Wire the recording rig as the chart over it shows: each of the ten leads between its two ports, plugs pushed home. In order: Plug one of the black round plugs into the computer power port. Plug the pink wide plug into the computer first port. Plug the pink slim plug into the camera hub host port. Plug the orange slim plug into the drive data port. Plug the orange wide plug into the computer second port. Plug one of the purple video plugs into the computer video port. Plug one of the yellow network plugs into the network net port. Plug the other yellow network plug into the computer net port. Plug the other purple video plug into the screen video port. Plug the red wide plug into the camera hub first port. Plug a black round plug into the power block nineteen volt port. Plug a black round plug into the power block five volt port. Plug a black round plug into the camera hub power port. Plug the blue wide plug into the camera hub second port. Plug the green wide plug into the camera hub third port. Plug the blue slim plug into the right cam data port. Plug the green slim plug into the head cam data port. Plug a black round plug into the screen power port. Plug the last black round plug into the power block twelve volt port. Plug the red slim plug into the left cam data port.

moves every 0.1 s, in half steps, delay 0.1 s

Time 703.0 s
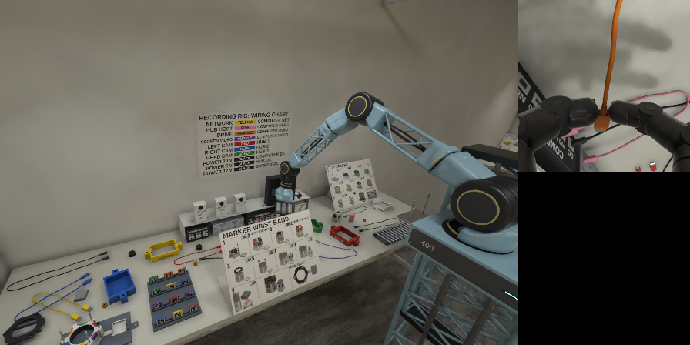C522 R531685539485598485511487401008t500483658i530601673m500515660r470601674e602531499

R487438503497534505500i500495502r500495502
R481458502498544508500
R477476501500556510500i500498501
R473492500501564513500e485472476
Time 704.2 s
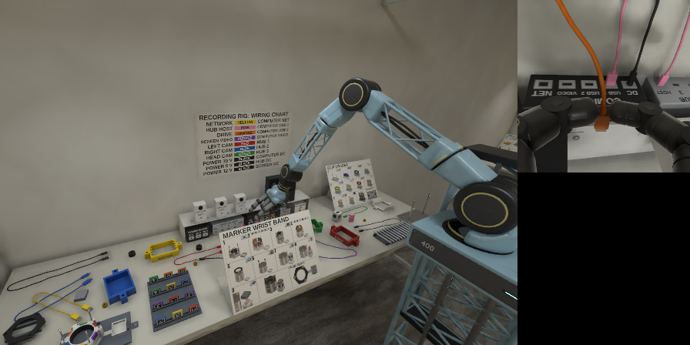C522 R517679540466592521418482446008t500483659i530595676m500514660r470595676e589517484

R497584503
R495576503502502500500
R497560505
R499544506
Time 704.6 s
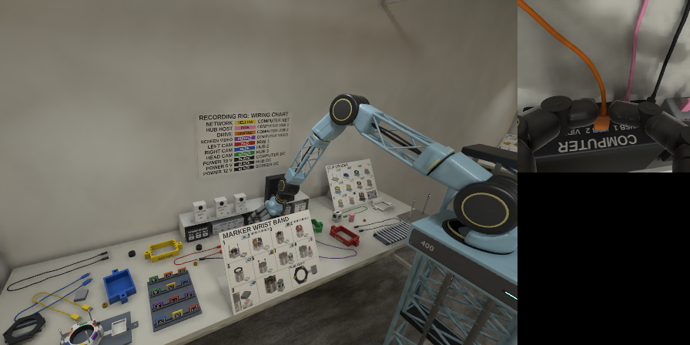C522 R516696541467591524415482450008t500483659i530594676m500514660r470595676e583531487

R499522504
R500506502
hold
hold
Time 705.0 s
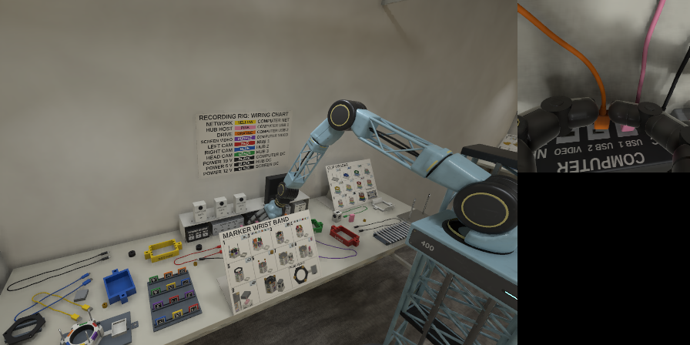C522 R516700542467591524415482450008t500483659i530594676m500514660r470595677e582536489

hold
R502504502
R501506504
R501504504
R499500504
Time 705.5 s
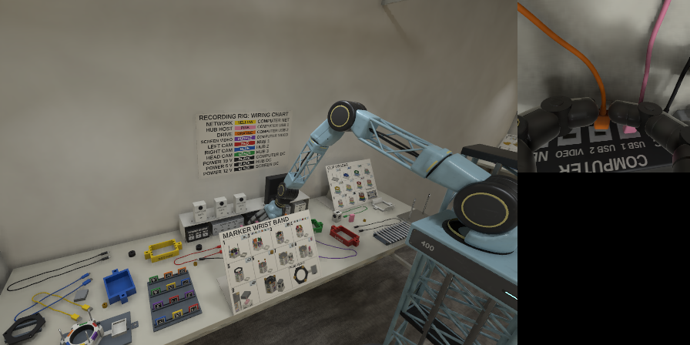C522 R516701543467591524415482450008t500483659i530594676m500514660r470595677e583537490

R497500505
R496500507
R497500505
R497498503
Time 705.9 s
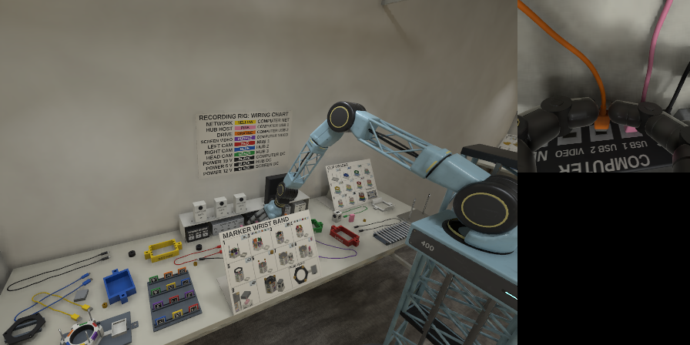C522 R515702544467591524415482450008t500483659i530594676m500514660r470595677e582538490

R497498503
hold
R499500504
hold
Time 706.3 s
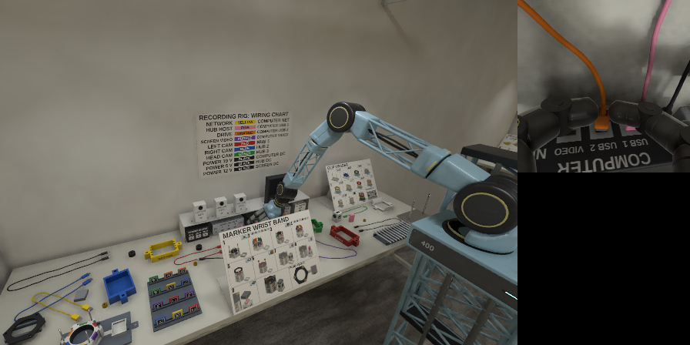C522 R515702545467591524415482450008t500483659i530594676m500514660r470595677e582538490

hold
hold
R497498503t500513492m500480488
R494498507500498500500
R494498509500496500500t500514491m500479487
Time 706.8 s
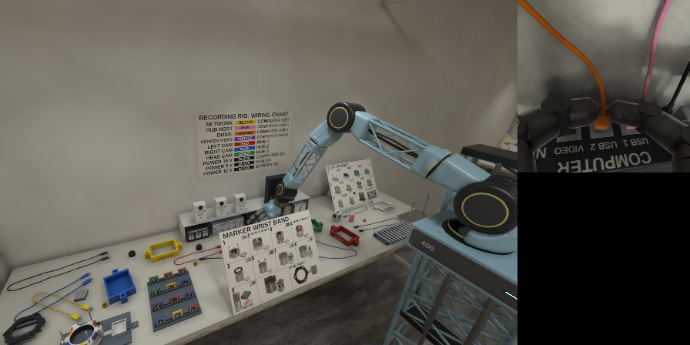C522 R515701545467591524415482450008t500483659i530594676m500514660r470595677e582539490

R492498509500496500500
R492498509500496500500
R492498509
R494498511
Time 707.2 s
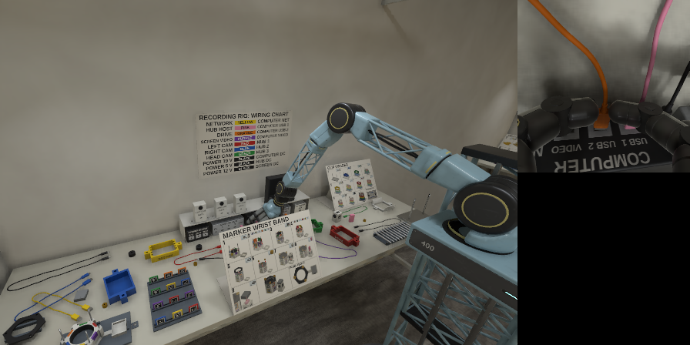C522 R514701546467592523417483448008t500483658i530594676m500515661r470595677e582539490

hold
R492500510
hold
hold
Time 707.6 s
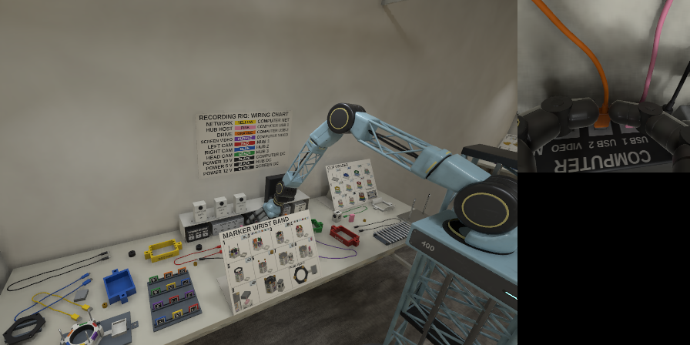C522 R514701546467591523417483448008t500483658i530594676m500515661r470595676e582540490

R492500510
hold
hold
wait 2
R495498505
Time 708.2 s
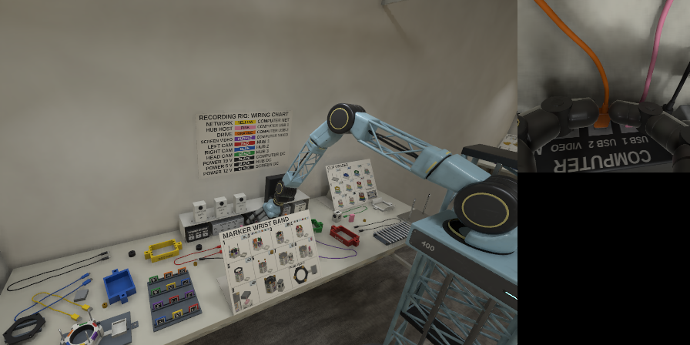C522 R514701547466591523417483448008t500483658i530594676m500515661r470595677e582540490

R498498502t500510494m500483490
R498500500t500504498m500494497
R500500498t500499500m500500501
R501500496m500501500
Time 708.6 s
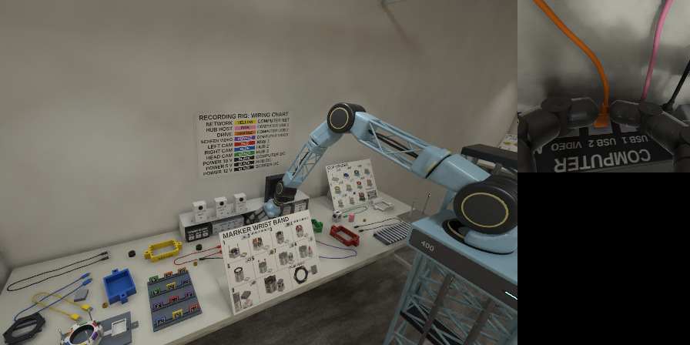C522 R514701546466591523417483447008t500483658i530594676m500515661r470595677e583539490

R500500498498498500500t500499500m500501500
R498500500489492496500t500498500m500502500
R498500502477488493500t500497500m500503500
R497500503471484490500
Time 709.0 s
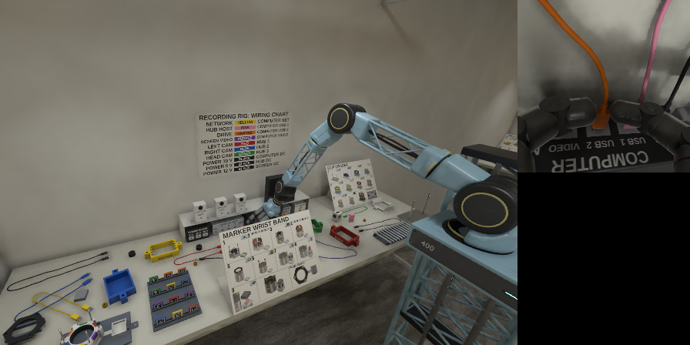C522 R514701546467592519418482446011t500482658i530594676m500516661r470595677e583540491

R497498503473484490500t500498500
R498498502483490492500t500499500
R500500500493496496500
hold
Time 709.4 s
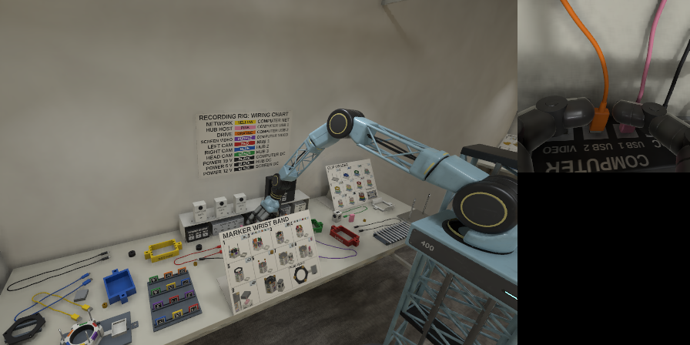C522 R513701546473596500422478441016t500479658i530594676m500518661r470595677e584545493

Rt500501500
Rt500502500i500530481m500497499r500530480
Rt500505500m500494499
Rt500501500
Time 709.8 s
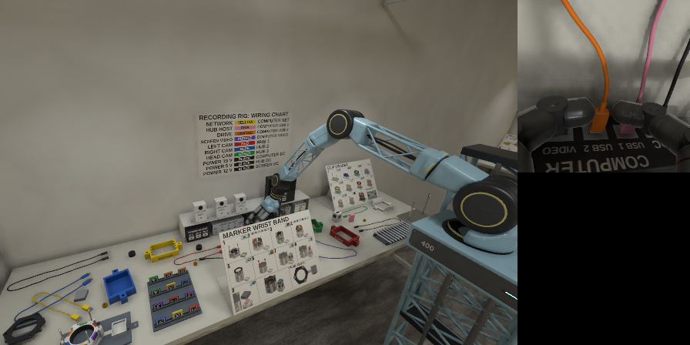C522 R513701546473596499422477441013t500480658i530611668m500517661r470610668e584546494

Rt500499500m500495500
R500498500t500501498m500497498r500502499
Rt500505497i500495504m500494496r500497503
Rt500508496i500493506m500491494r500493506
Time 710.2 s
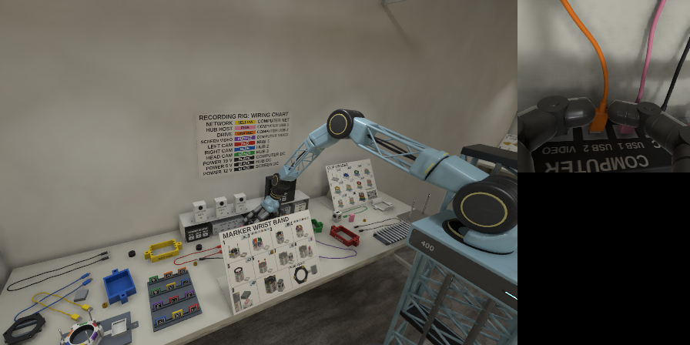C522 R513701546473596499422477441010t500480658i530624658m500513660r470625657e584546494

Ri500492506m500491495r500493506
Rt500507497i500492506m500490495r500492506
Rt500507497i500492506r500492506
Ri500492505r500492506
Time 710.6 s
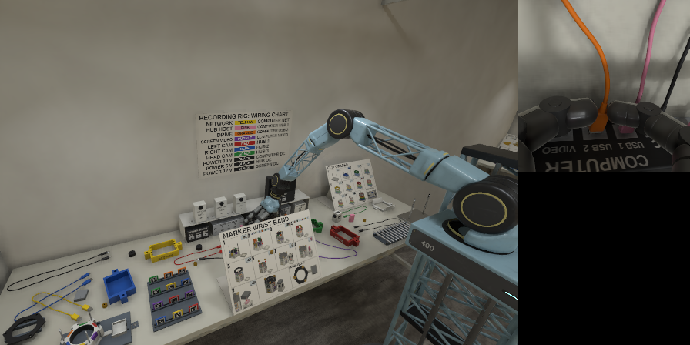C522 R513701546473596499422477441007t500482658i530614665m500513660r470615665e584546493

Ri500492505m500489494r500492505
Ri500492505r500492505
Rt500508496i500492505m500487493r500493504
R502500502t500512494i500492504m500481489r500493504
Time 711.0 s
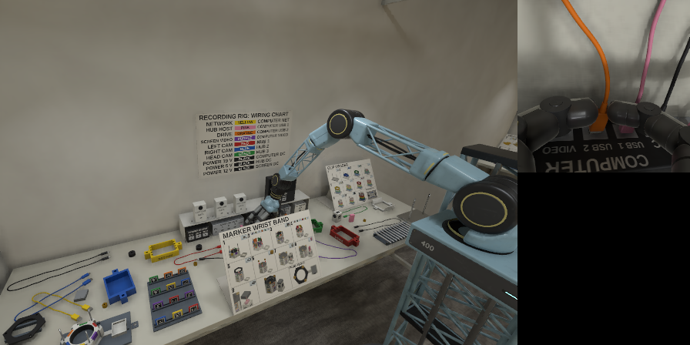C522 R513701546473596499422477441007t500483658i530604672m500513660r470606671e584546494

R501500504t500512493m500481488r500494503
R498498508t500513493i500496502m500479488r500495502
R497498512i500497501m500479487r500496502
R497498514t500512493i500497501r500496502
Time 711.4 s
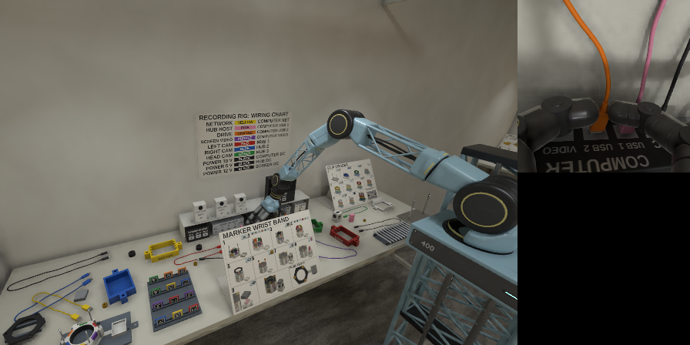C522 R513701546473596499422477441007t500484658i530597675m500514660r470598675e584546494

R495498513
R495498513
hold
R493498515
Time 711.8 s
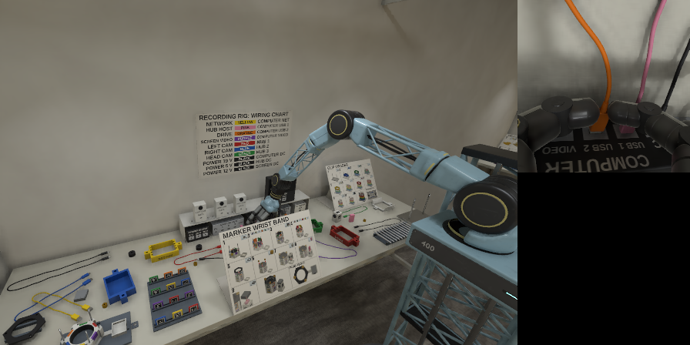C522 R513701546473596499422477441007t500484658i530594676m500514660r470595676e584546494

hold
R495494515
R497494516
R499496516
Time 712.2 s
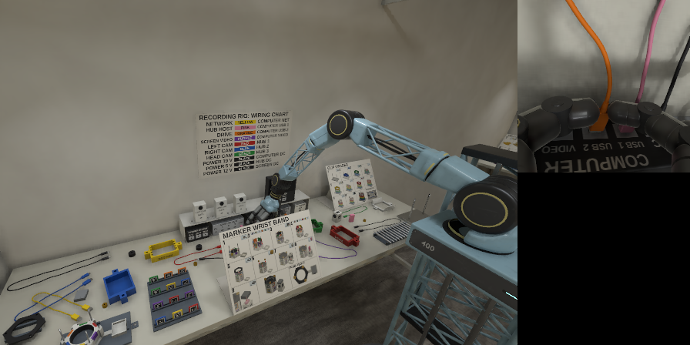C522 R513701546473596499422477441007t500484658i530594676m500514660r470595676e584546494

R498498518
R499500516
R497500516
hold
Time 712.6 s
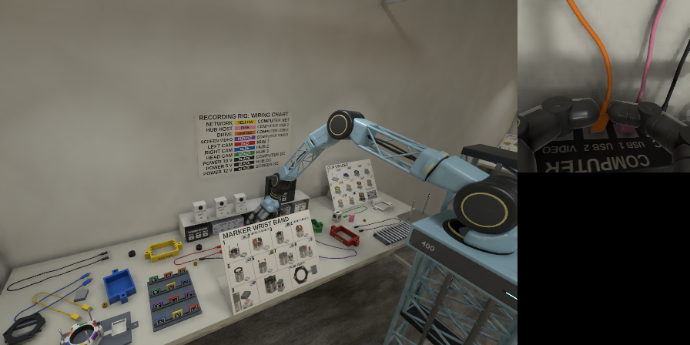C522 R513701546472596499423477441007t500484658i530594676m500514660r470595676e585547494

R495498515
hold
R497496516
hold
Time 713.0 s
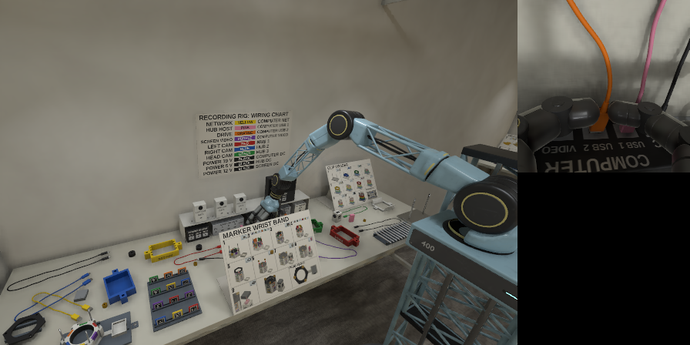C522 R513701546472596499422477441007t500484658i530594676m500514660r470595676e584547494

hold
R499498512
R500498508t500509495m500483491
R501498504t500503498m500494497
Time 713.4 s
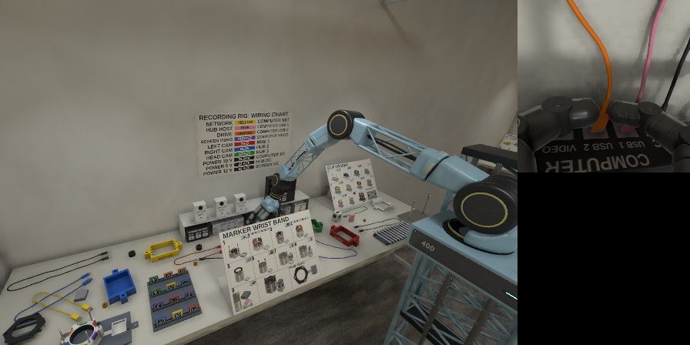C522 R513701546472596499422477441007t500484658i530594676m500514660r470595676e585546494

R503498503t500499500m500499500
R504498499503504495500m500501500
R507496495506508489500t500499500
R506494491509510488500t500499499m500501499
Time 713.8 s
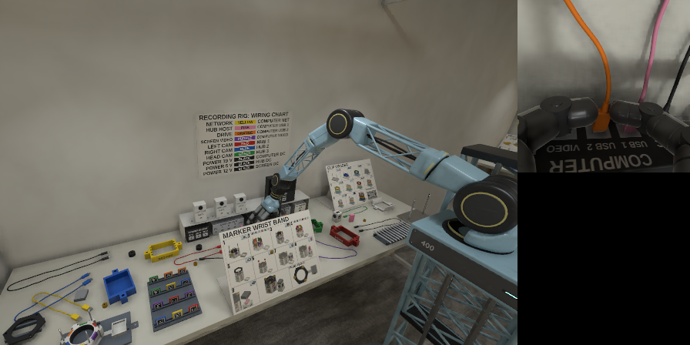C522 R514701547474597501421480442009t500482658i530594676m500515661r470595676e584545493

R508494491509510488500t500498499m500502499
Rt500498500i500510495m500502500r500510495
Ri500517491r500517491
Ri500517490r500521487
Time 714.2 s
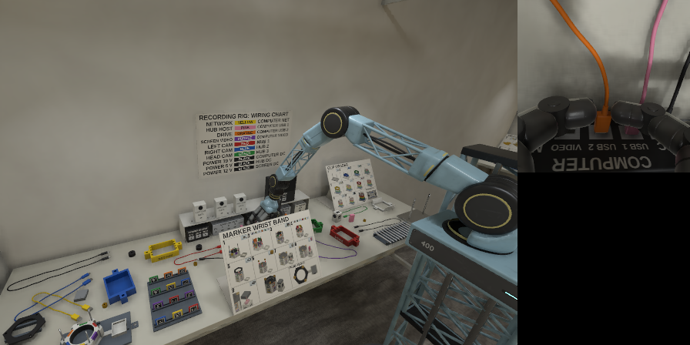C522 R515700545481598507417487446012t500481658i530600674m500517660r470601674e576542486

Ri500516490r500517487
Ri500513491r500512490
Ri500510492r500508493
Rt500504500i500506495m500496500r500505496
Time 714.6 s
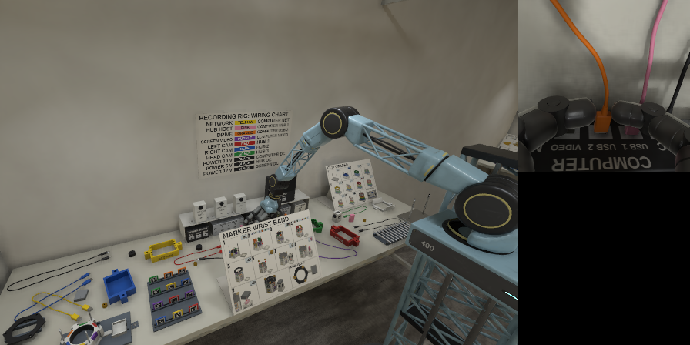C522 R515700545481598507417488446013t500481658i530620661m500517660r470621660e575542485

Rt500505500m500495500
Rt500505500m500495500
Rt500504500m500495500
Rt500504500m500495500
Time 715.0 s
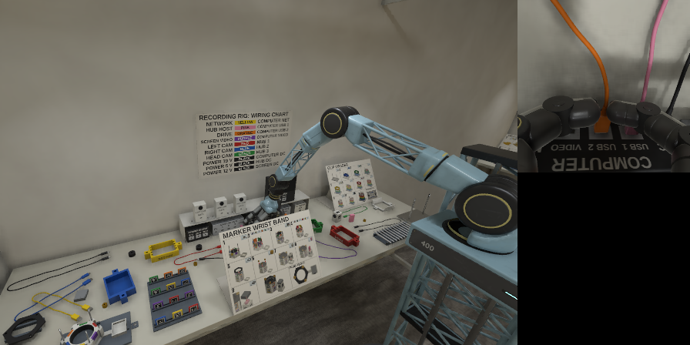C522 R515700545481598507417488446004t500485658i530625657m500512660r470625657e575542485

Rt500504500m500499500
Rt500504500
Rt500500499m500498499
Rt500501498i500498502m500493496r500496503
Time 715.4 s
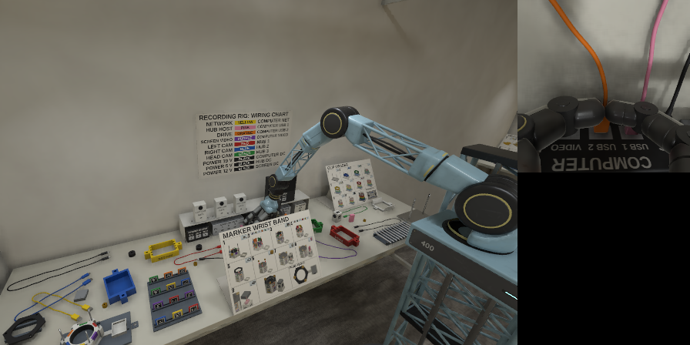C522 R515700545481598507417488446000t500489658i530625657m500511661r470625657e575542485

Rt500503497i500494505m500488494r500493506
Rt500505497i500491508m500487493r500493506
Ri500492506r500492506
Rt500506497i500492506r500492506
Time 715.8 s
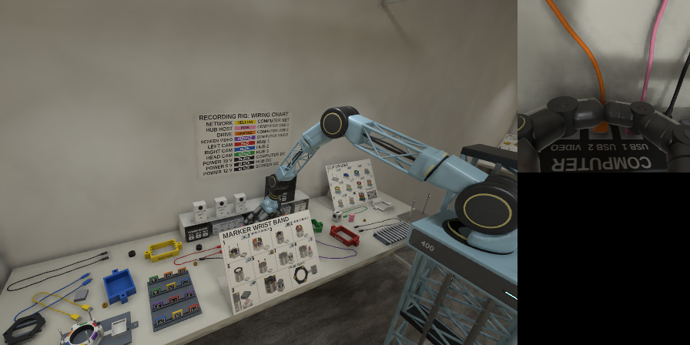C522 R515700545481598507417488446000t500489657i530618663m500507659r470618663e575542485

Ri500492506m500490494r500492506
R500500502t500507497i500492505m500489494r500492505
R497498505t500507496i500495503m500488493r500493504
R494498507t500507496i500498501r500496502
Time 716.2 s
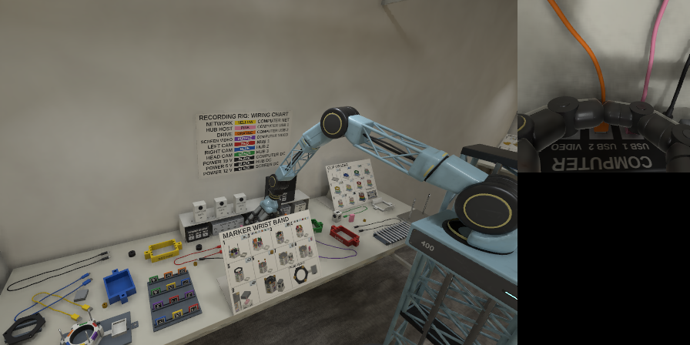C522 R515700546481598507417488446000t500489657i530608670m500507659r470608670e575542485

R492500510t500508496i500497501m500487492r500496502
R491500512i500497502m500486492
Rt500509495i500496502m500485491r500497502
R494498509i500496502r500498501
